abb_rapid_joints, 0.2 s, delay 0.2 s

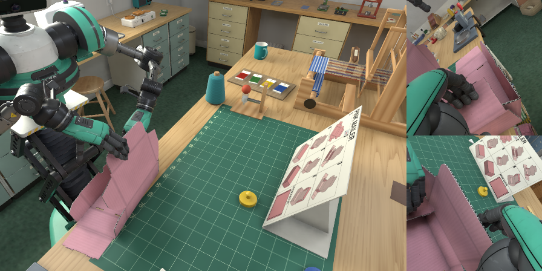R joints 53 45 -36 119 67 -85 11, 452 -109 1110, 1 1 -100, 71 70 2, 96, tips 15 -12 123, 21 104 125, 4 106 125, -12 106 121, -28 102 104. L joints 37 52 -47 120 83 -58 -31, 381 58 973, 4 -18 -98, -19 96 -18, 50, tips 15 -14 125, 21 -79 125, 4 -80 125, -12 -80 122, -28 -82 109. Torso joints 331. Base. Camera 949 -414 1615, -39 66 -64, 85 53 3
T_ROB_R: MoveAbsJ [53.2,44.6,-35.7,119.1,67.4,-85.3,10.5], vmax, fine, tool0;
T_ROB_R: g_MoveTo 96.0;
T_ROB_R: Set_thumb [14.9,-12.2,122.9];
T_ROB_R: Set_index [21.4,104.3,124.7];
T_ROB_R: Set_middle [3.8,106.1,125.1];
T_ROB_R: Set_ring [-12.3,106.5,121.4];
T_ROB_R: Set_little [-27.7,101.9,103.6];
T_ROB_L: MoveAbsJ [36.8,52.1,-46.7,119.9,83.2,-57.8,-31.1], vmax, fine, tool0;
T_ROB_L: g_MoveTo 50.2;
T_ROB_L: Set_thumb [15.2,-14.2,124.5];
T_ROB_L: Set_index [20.5,-79.2,124.9];
T_ROB_L: Set_middle [4.1,-79.6,125.2];
T_ROB_L: Set_ring [-12.1,-80.2,121.9];
T_ROB_L: Set_little [-27.6,-82.0,109.0];
Set_torso [330.9];
Set_base [0.0,0.0,0.0];

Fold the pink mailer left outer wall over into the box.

T_ROB_R: MoveAbsJ [55.3,42.2,-36.1,114.7,66.6,-84.1,8.2], vmax, fine, tool0;
T_ROB_R: Set_thumb [14.9,-12.6,123.4];
T_ROB_R: Set_index [21.7,106.0,124.0];
T_ROB_R: Set_middle [3.8,106.4,125.1];
T_ROB_R: Set_ring [-12.2,106.2,121.4];
T_ROB_R: Set_little [-28.3,104.3,102.1];
T_ROB_L: MoveAbsJ [36.8,52.1,-46.7,119.9,83.1,-57.8,-31.1], vmax, fine, tool0;
T_ROB_L: g_MoveTo 50.6;
T_ROB_L: Set_thumb [15.3,-14.3,124.5];
T_ROB_L: Set_index [21.5,-79.2,125.9];
T_ROB_L: Set_middle [4.0,-79.3,125.3];
T_ROB_L: Set_ring [-12.1,-80.3,121.9];
T_ROB_L: Set_little [-27.7,-81.5,109.6];
